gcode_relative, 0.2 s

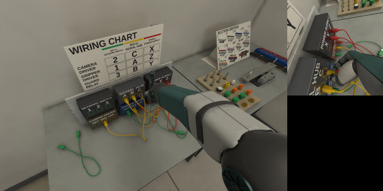R 269 610 159, -29 79 -54, 73 -18 -66, 3, tips 15 33 124, 16 56 125, 7 45 63. Base. Head 53 49. Camera -13 234 698, 40 53 -75, 79 -61 0

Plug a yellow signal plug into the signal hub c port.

G91 G1 X0.7 Y2.1 Z0.0 A0.4 B0.3 C-0.4 S0.0
